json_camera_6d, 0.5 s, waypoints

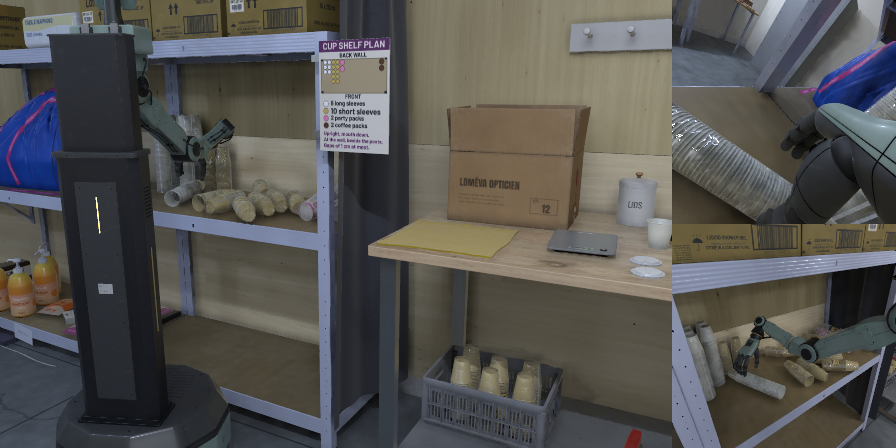R -648 -217 2642, -17 96 24, -98 -19 5, 85, tips 18 4 149, 28 108 150, 5 108 150, -16 107 146. Base. Camera 1326, -1 -97 -23
{"arm": {"position": [-0.648, -0.217, 2.642], "rotation": [-0.096, 0.228, -0.969, -0.981, -0.188, 0.053], "gripper": 0.085, "thumb": [0.018, 0.004, 0.149], "index": [0.028, 0.108, 0.150], "middle": [0.005, 0.108, 0.150], "ring": [-0.016, 0.107, 0.146]}, "base": [0.000, 0.000, 0.000]}

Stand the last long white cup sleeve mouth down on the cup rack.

{"arm": {"position": [-0.656, -0.155, 2.659], "rotation": [-0.105, 0.230, -0.967, -0.982, -0.180, 0.064], "gripper": 0.086, "thumb": [0.020, 0.003, 0.149], "index": [0.028, 0.109, 0.150], "middle": [0.005, 0.109, 0.150], "ring": [-0.016, 0.109, 0.146]}, "base": [0.000, 0.000, 0.000]}
